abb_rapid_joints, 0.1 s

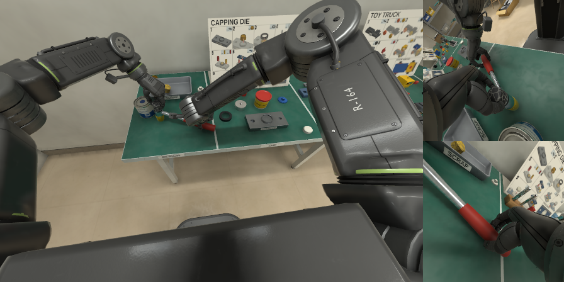R joints 109 8 -129 104 64 -69 126, 515 -21 24, 0 0 -100, 93 -35 0, 21, tips 13 22 104, 20 55 105, 5 56 105, -8 35 47, -18 35 43. L joints 97 29 -105 63 129 -79 -85, 577 148 96, 6 14 -99, 37 91 16, 19, tips 13 -16 104, 13 -58 105, 5 -37 53, -8 -36 47, -18 -35 43. Torso joints 584. Base. Camera 124 -8 491, 54 -7 -84, -13 -99 0
T_ROB_R: MoveAbsJ [109.0,7.5,-128.7,103.5,64.5,-68.7,125.7], vmax, fine, tool0;
T_ROB_R: g_MoveTo 20.9;
T_ROB_R: Set_thumb [13.0,21.7,104.2];
T_ROB_R: Set_index [19.9,54.6,104.9];
T_ROB_R: Set_middle [4.9,55.8,104.6];
T_ROB_R: Set_ring [-8.4,35.2,47.2];
T_ROB_R: Set_little [-18.4,34.6,43.1];
T_ROB_L: MoveAbsJ [96.9,29.2,-104.9,62.8,128.7,-78.5,-84.8], vmax, fine, tool0;
T_ROB_L: g_MoveTo 18.8;
T_ROB_L: Set_thumb [12.9,-16.2,103.9];
T_ROB_L: Set_index [12.8,-57.6,105.2];
T_ROB_L: Set_middle [5.3,-37.5,52.7];
T_ROB_L: Set_ring [-8.5,-35.8,46.9];
T_ROB_L: Set_little [-18.2,-34.9,43.0];
Set_torso [583.8];
Set_base [0.0,0.0,0.0];

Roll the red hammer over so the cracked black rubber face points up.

T_ROB_R: MoveAbsJ [108.7,7.4,-128.7,103.3,64.4,-68.6,125.8], vmax, fine, tool0;
T_ROB_R: g_MoveTo 5.4;
T_ROB_R: Set_thumb [13.8,37.9,99.6];
T_ROB_R: Set_index [19.0,47.9,103.1];
T_ROB_R: Set_middle [5.0,49.0,102.2];
T_ROB_R: Set_ring [-8.5,35.3,46.9];
T_ROB_R: Set_little [-18.1,34.6,43.1];
T_ROB_L: g_MoveTo 3.7;
T_ROB_L: Set_thumb [14.6,-31.1,100.3];
T_ROB_L: Set_index [14.7,-42.8,100.5];
T_ROB_L: Set_middle [5.3,-37.5,52.6];
T_ROB_L: Set_ring [-8.6,-35.1,47.2];
T_ROB_L: Set_little [-17.7,-34.4,43.1];
Set_base [0.2,0.1,0.0];
